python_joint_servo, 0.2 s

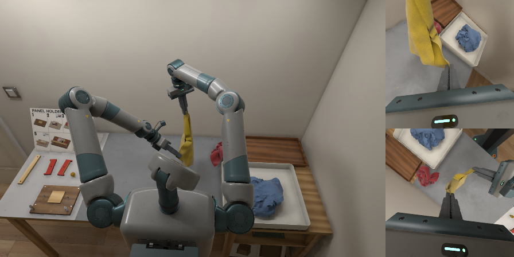R joints 123 0 -115 58 -53 98 19, 666 -7 465, -5 -16 -99, -51 85 -11, 2. L joints 131 24 -147 123 3 11 -41, 507 17 290, 3 -65 -76, -69 -56 46, 2. Torso joints 771. Base. Camera -355 -85 1349, 71 2 -70, 5 -100 2
right.servo_j([2.144, 0.002, -2.010, 1.011, -0.926, 1.707, 0.338])
right.gripper.move(0.002)
left.servo_j([2.285, 0.425, -2.560, 2.153, 0.058, 0.194, -0.724])
left.gripper.move(0.002)
torso.move(0.771)
base.move(0.000, 0.000, 0.000)

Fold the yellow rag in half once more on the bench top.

right.servo_j([2.135, 0.037, -2.022, 1.035, -0.923, 1.654, 0.420])
right.gripper.move(0.000)
left.servo_j([2.414, 0.305, -2.573, 2.169, -0.058, 0.245, -0.324])
left.gripper.move(0.000)
torso.move(0.770)
